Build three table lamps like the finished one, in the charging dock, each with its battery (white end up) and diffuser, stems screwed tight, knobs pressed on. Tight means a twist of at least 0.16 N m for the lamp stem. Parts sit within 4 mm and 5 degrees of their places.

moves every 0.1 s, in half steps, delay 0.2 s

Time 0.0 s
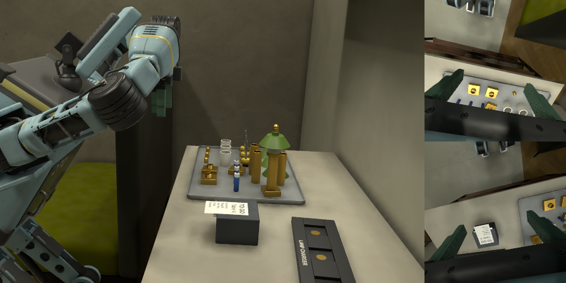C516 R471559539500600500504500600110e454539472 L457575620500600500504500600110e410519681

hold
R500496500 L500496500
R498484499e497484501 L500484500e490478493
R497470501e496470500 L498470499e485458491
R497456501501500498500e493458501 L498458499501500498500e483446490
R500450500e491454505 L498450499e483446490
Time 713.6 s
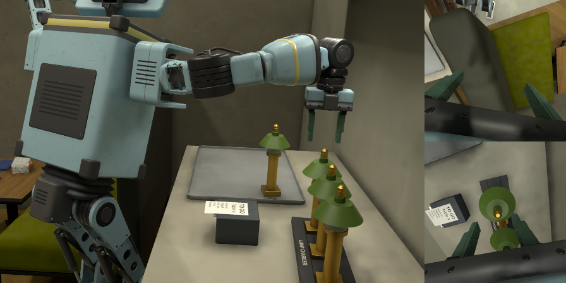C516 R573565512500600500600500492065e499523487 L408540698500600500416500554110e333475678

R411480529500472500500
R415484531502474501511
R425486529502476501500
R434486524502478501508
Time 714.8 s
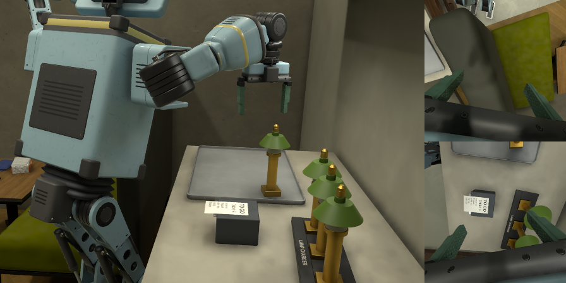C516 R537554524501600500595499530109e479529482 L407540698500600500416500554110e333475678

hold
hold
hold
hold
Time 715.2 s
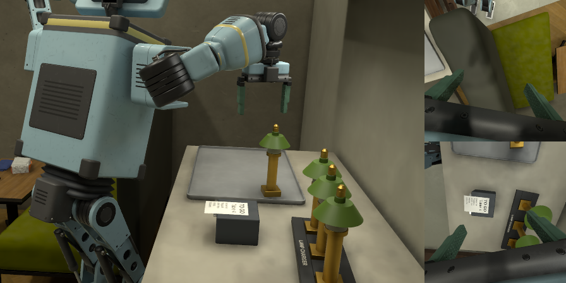C516 R537554524500600500595500530109e479528482 L407540698500600500416500554110e333475678

hold
hold
hold
hold
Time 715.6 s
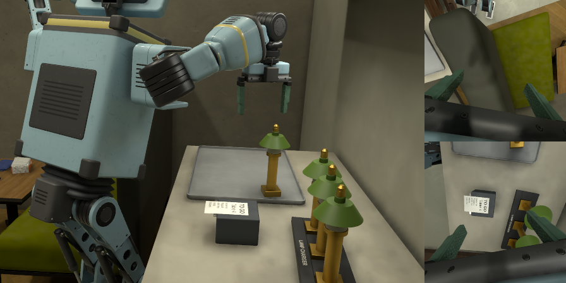C516 R537554524500600500595500530109e479528482 L407540698500600500416500554110e333475678

done
